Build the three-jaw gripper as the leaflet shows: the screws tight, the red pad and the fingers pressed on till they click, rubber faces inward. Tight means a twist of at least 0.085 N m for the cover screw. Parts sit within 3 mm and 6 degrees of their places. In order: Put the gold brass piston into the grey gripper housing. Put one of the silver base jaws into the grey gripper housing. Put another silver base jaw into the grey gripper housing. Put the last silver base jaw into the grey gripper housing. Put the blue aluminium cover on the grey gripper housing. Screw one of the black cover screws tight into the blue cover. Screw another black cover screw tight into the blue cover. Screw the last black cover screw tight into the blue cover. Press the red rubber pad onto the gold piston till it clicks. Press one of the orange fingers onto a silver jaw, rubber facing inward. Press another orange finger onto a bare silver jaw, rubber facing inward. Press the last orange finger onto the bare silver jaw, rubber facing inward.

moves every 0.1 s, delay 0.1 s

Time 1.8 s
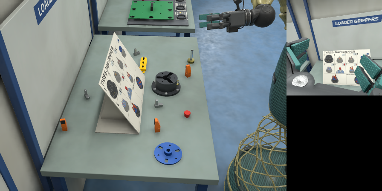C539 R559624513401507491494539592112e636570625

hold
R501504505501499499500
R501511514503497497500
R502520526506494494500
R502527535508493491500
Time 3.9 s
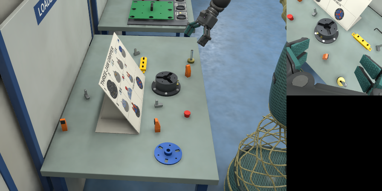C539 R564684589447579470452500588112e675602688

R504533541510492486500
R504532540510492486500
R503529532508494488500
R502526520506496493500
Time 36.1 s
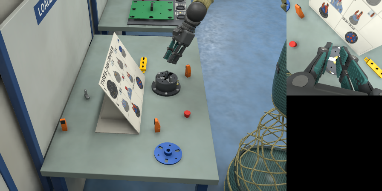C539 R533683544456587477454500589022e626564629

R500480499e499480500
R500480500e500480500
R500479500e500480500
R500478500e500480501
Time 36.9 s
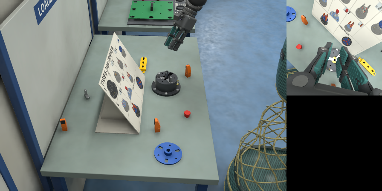C539 R533665544456587477454500589022e626546629

R501478500e500479500
R501480500e500479500
R500479500e500479500
R500480499e499479499
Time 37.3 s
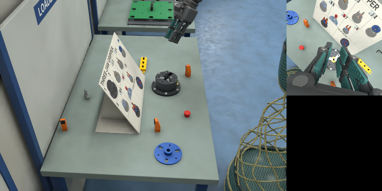C539 R534656544456587477454500589022e626537629

R500478499e500479500
R500480500e500480499
R500480500e500481500
R500480500e500481500
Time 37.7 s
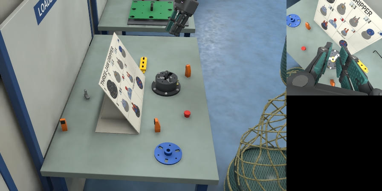C539 R534647544456587477454500589022e626527629

R500480500e500481500
R500480499e500481500
R500482499e499481499
R500481500e499480500
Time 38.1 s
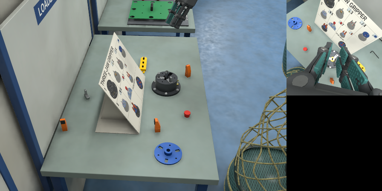C539 R533638544456587477454500589022e626519629

R500480500e500479500
R500480500e500479499
R500479499e500480500
R500479499e500480500
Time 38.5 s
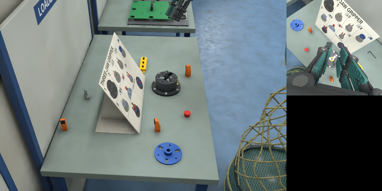C539 R533629544456587477454500589022e626510629

R500481500e500480500
R500482500e499480498
R500485500e498480496
R501489499e498484497
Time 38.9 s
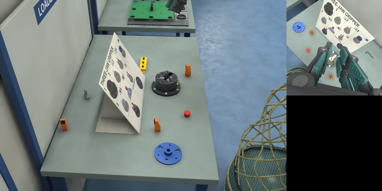C539 R533621544456587477454500589022e626501629

R501493499e499491499
R500497500e500497500
hold
hold
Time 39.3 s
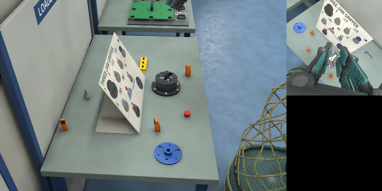C539 R533619544456587477454500589022e625496628

hold
hold
B506500508
B516500523
R496502499 B527501539
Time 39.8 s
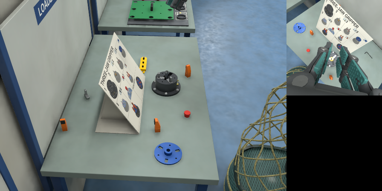C539 R533618543456587476453500588022e623496627

R494503497 B537502553
B543502561
R499501497 B545503563
B545503563
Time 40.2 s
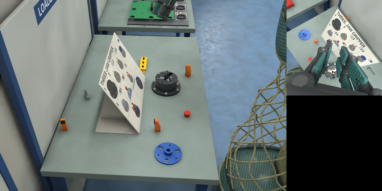C539 R516619519460587470440500580022e594496615

B540502554
R501499500 B533501544
B522501530
R503497502 B510500514
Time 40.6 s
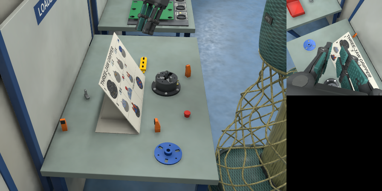C539 R503619489466587464428500569022e563496597

R504496503
R504497503
hold
hold
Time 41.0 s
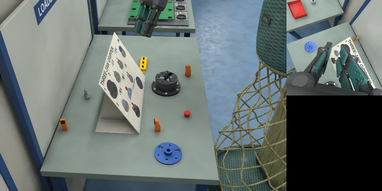C539 R502618485466587463426500567022e559496595

hold
hold
hold
hold
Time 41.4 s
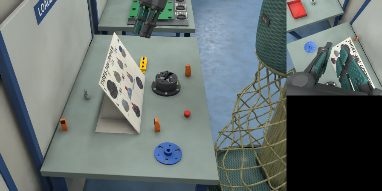C539 R502619485467587463426500567022e559496595

hold
R490500506502495499535
R480498515504489498500
R471498523505485497500
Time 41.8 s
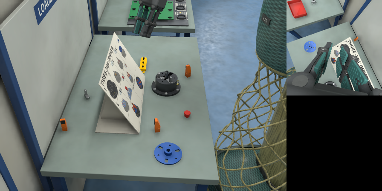C539 R501618485468587463424499565023e557499598

R467499525506483497500
R467499523506482497500
R469498521506482497500
R470499522507482498500
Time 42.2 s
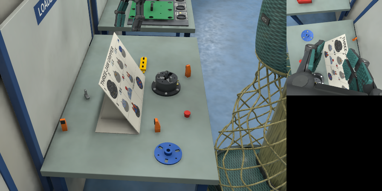C539 R487618496481592465410498544057e544519617

R468501524507482499500
R466503525507483499500
R467504524507483499500
R468504522507482499500
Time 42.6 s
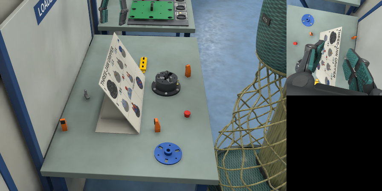C539 R472618507493595471402498518057e538532623

R468505523507482500500
R467507523507482501500
R467509524508483501500e489512487
R467512524508483502500e490510486
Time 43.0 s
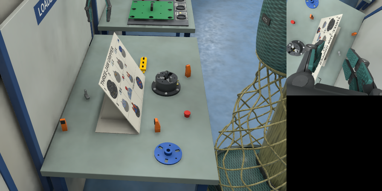C539 R458620517500598480401498490057e532541621

R467513523508482503500
R467519523508482503500
R468525523507483503500
R472533520506485502500
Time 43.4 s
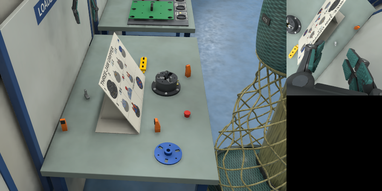C539 R443626528502600491407498463057e527547615

R477537516505488502500
R484541510504492502500
R491542506503495502500
R496544502
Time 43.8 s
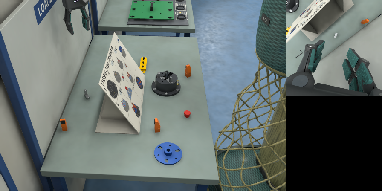C539 R432642535501600498415500447057e522558611

R499544500
R500545500
R500544500
R501545499
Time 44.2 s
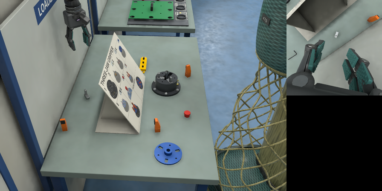C539 R431662536500600500416500445057e519567609

R501544499e495520494
R501544499
R501545499
R500544500
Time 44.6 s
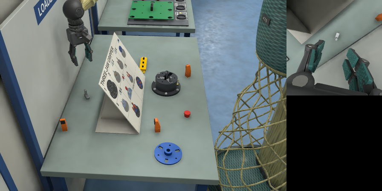C539 R431682536500600500416500445057e517577606

R500544500
R500544500
R501544500
R501538499
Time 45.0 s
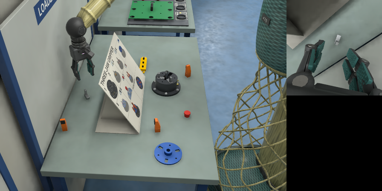C539 R431702536500600500416500445057e515590603

R501530499
R500515500
hold
hold
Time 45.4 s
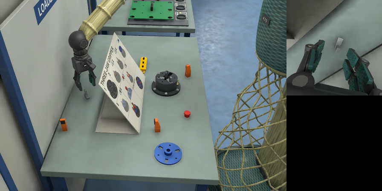C539 R431715536500600500416500445057e514598600

hold
hold
R500500500
R498503500500501500470
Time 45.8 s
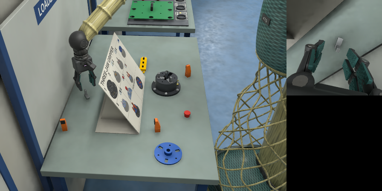C539 R431715536500600500416500445057e514598600

R493508501501502500500
R492512501501503500500
R495515501500503500500
R497516501
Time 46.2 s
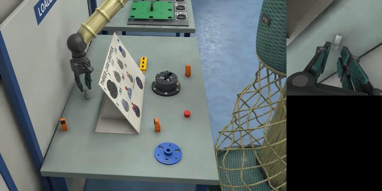C539 R429719536500600500415500448027e514602598

R499515501
R501511499
R500505499
hold
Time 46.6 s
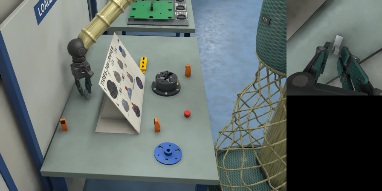C539 R428725537500600500414500449027e514607596

hold
R500499500500500500474
hold
hold
